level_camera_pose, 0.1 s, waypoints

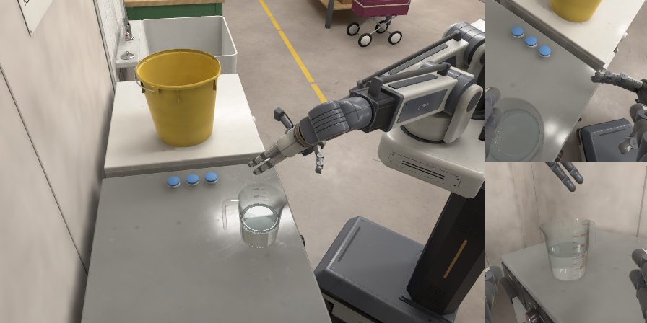R 161 737 887, -52 6 -85, -85 0 52, 126, tips 0 -75 145, 12 74 146, -12 74 147. L 93 620 781, -32 76 56, 74 -17 65, 126, tips 0 75 146, 12 -74 146, -12 -74 146. Camera 867, 1 64 77, 100 -1 0
R540684472448506415415500552126t500500500i500500500m500500500 L523655445468576556574483565126t500500500i500500500m500500500

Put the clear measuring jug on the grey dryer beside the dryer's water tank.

Ri500499500 L533663424436551557562492578126i500500501
